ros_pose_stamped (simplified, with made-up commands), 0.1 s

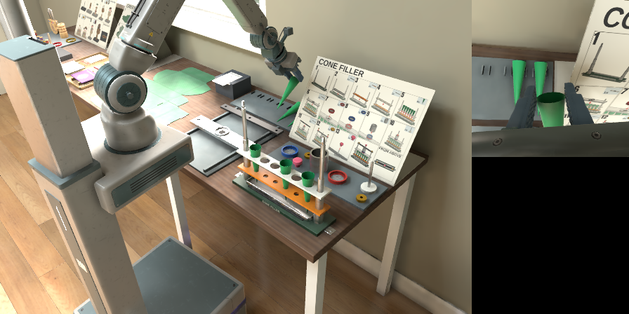R 654 -150 204, 58 -14 -80, -1 -99 16, 34. Base. Camera -469 -913 832, 59 57 -58, 66 -75 -7
pose: {position: {x: 0.6536, y: -0.1500, z: 0.2036}, orientation: {x: 0.949, y: 0.019, z: 0.305, w: 0.080}}
gripper: {position: 0.0340}
base: {forward: 0.0000, left: 0.0000, turn_left: 0.000}

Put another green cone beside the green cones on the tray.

pose: {position: {x: 0.6267, y: -0.1773, z: 0.2423}, orientation: {x: 0.925, y: 0.047, z: 0.366, w: 0.093}}
gripper: {position: 0.0302}
base: {forward: 0.0000, left: -0.0001, turn_left: 0.000}
